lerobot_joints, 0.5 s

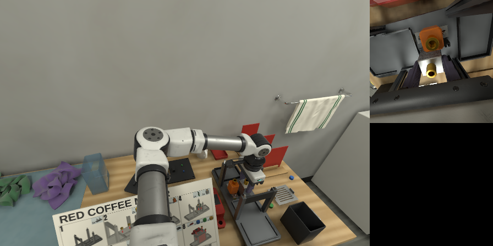R joints -4 94 102 100 88 77 -5, 607 -366 75, 0 -1 -100, 100 1 0, 43. Torso joints 671. Base. Camera 256 -20 681, 80 -19 -57, -23 -97 0
{"j1.pos": -4.0, "j2.pos": 94.4, "j3.pos": 101.6, "j4.pos": 99.7, "j5.pos": 87.8, "j6.pos": 77.2, "j7.pos": -5.4, "grip.pos": 40, "t1.pos": 671.3, "forward.pos": 0.0, "left.pos": 0.0, "turn_left.pos": 0.0}

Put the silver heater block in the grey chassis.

{"j1.pos": -4.1, "j2.pos": 94.7, "j3.pos": 101.3, "j4.pos": 99.8, "j5.pos": 87.5, "j6.pos": 77.4, "j7.pos": -5.4, "grip.pos": 50, "t1.pos": 671.3, "forward.pos": 0.0, "left.pos": 0.0, "turn_left.pos": 0.0}
